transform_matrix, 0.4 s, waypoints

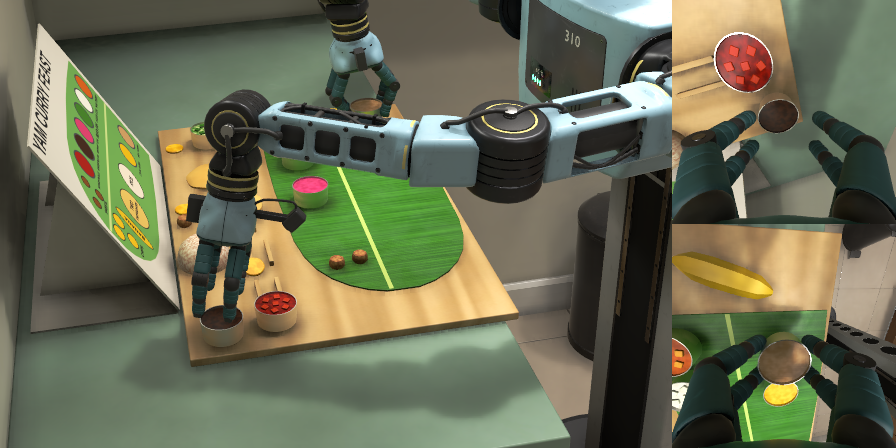R 284 -315 70, -15 2 -99, -97 17 16, 35, tips 19 -25 130, 19 26 131, -19 26 130, -19 -26 130. L 658 119 76, 22 9 -97, 40 90 17, 58, tips 19 37 131, 19 -37 131, -19 -36 131, -19 37 131. Base. Camera 911 1238 843, -29 -81 -51, -93 36 -3
right matrix: -0.168 -0.974 -0.154 0.284 -0.986 0.167 0.024 -0.315 0.002 0.156 -0.988 0.070; gripper: 0.035; thumb: 0.019 -0.025 0.130; index: 0.019 0.026 0.131; middle: -0.019 0.026 0.130; ring: -0.019 -0.026 0.130
left matrix: -0.888 0.403 0.223 0.658 0.430 0.899 0.088 0.119 -0.165 0.174 -0.971 0.076; gripper: 0.058; thumb: 0.019 0.037 0.131; index: 0.019 -0.037 0.131; middle: -0.019 -0.036 0.131; ring: -0.019 0.037 0.131
base: 0.000 0.000 0.000

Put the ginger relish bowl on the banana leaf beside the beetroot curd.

right matrix: -0.168 -0.974 -0.154 0.284 -0.986 0.166 0.025 -0.315 0.001 0.156 -0.988 0.041; gripper: 0.020; thumb: 0.019 -0.020 0.129; index: 0.019 0.018 0.129; middle: -0.019 0.018 0.129; ring: -0.019 -0.018 0.129
left matrix: -0.888 0.403 0.223 0.659 0.430 0.899 0.088 0.120 -0.165 0.173 -0.971 0.041; gripper: 0.056; thumb: 0.019 0.034 0.131; index: 0.019 -0.034 0.131; middle: -0.019 -0.034 0.131; ring: -0.019 0.034 0.131
